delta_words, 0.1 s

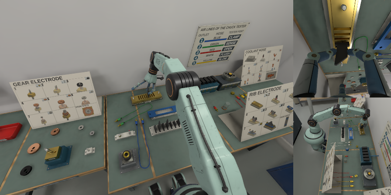R 3 569 613, -25 95 -17, -18 -22 -96, 91, tips 0 -24 147, 19 12 147, -98 57 127. Base. Camera 650, 0 72 69, 100 0 0

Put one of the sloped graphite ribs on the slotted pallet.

R down 1 away 1 tipaway 2 tipleft 1 close 15t500504499i496495498 B500500500
